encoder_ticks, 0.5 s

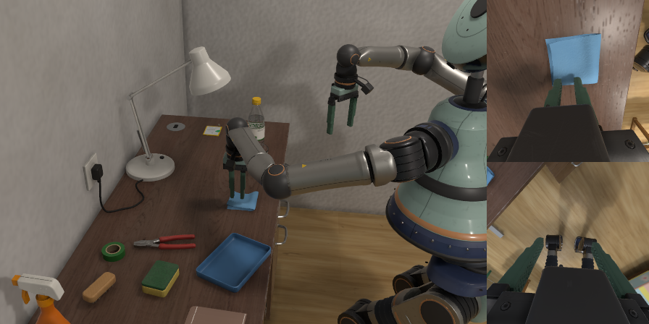R joints 103 2 -83 80 -79 99 -100, 408 49 230, 0 0 -100, 0 -100 0, 80. L joints 65 50 -61 74 72 -94 -27, 510 374 47, -1 0 -100, -71 -70 0, 20. Torso joints 264. Camera -561 1172 950, 68 -52 -51, -60 -80 1
3216,2072,1103,2957,1153,3178,905,80,2785,2621,1349,2888,2873,979,1745,20,264

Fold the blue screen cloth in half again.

3216,2071,1102,2956,1153,3178,904,80,2745,2617,1343,2875,2860,1023,1737,20,264
